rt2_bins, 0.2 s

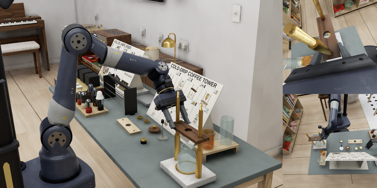R 397 -321 191, -16 -66 -73, -97 24 -1, 55. Base. Camera -497 -1098 762, 63 69 -36, 73 -68 -2

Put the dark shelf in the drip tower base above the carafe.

0 128 128 126 128 128 128 150 128 128 128
